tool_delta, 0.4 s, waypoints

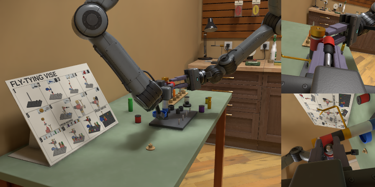R 137 257 1190, -93 12 -34, 15 99 -7, 21. L 108 257 1126, 43 0 90, 90 0 -43, 19. Base. Camera 424, -1 24 97, 100 3 0

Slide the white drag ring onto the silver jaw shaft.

R500500500500500500515 L500500501500500500481 B500500500
